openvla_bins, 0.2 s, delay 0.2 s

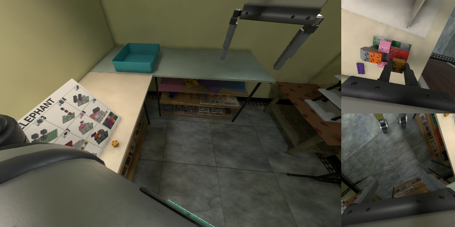R 192 -134 275, 0 64 77, -91 -32 27, 110. L -641 162 435, 0 64 77, -8 76 -64, 30. Base. Head 25 50. Camera 1343, 0 -64 -77

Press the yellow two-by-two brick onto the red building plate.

128 128 128 128 128 128 255 127 131 133 128 128 128 0 128 128 128 128 128
